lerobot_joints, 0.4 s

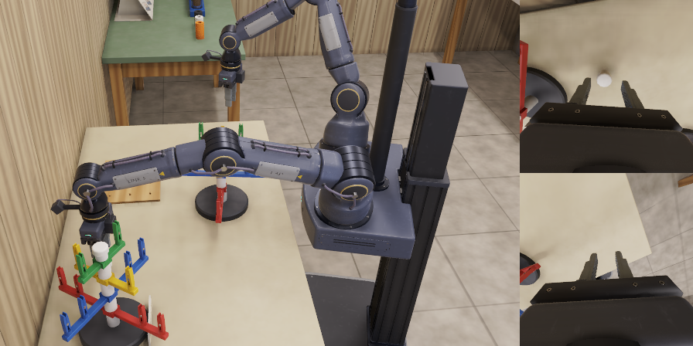R joints 8 23 0 99 -23 57 13, 455 -306 152, 0 0 -100, -16 -99 0, 33. L joints 12 68 -12 29 -9 78 -12, 665 381 63, 0 0 -100, 5 -100 0, 56. Torso joints 506. Base. Camera 164 1361 1071, 9 -81 -59, -99 -13 3
{"right_j1.pos": 8.4, "right_j2.pos": 22.6, "right_j3.pos": 0.0, "right_j4.pos": 99.0, "right_j5.pos": -23.5, "right_j6.pos": 57.5, "right_j7.pos": 13.2, "right_grip.pos": 30, "left_j1.pos": 11.9, "left_j2.pos": 68.1, "left_j3.pos": -11.7, "left_j4.pos": 28.9, "left_j5.pos": -8.5, "left_j6.pos": 77.8, "left_j7.pos": -11.6, "left_grip.pos": 51, "t1.pos": 505.7, "forward.pos": 0.0, "left.pos": 0.0, "turn_left.pos": 0.0}

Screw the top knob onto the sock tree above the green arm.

{"right_j1.pos": 8.4, "right_j2.pos": 22.6, "right_j3.pos": 0.0, "right_j4.pos": 99.0, "right_j5.pos": -23.5, "right_j6.pos": 57.5, "right_j7.pos": 13.2, "right_grip.pos": 30, "left_j1.pos": 12.8, "left_j2.pos": 69.0, "left_j3.pos": -11.6, "left_j4.pos": 30.2, "left_j5.pos": -8.5, "left_j6.pos": 75.3, "left_j7.pos": -11.9, "left_grip.pos": 51, "t1.pos": 505.7, "forward.pos": 0.0, "left.pos": 0.0, "turn_left.pos": 0.0}
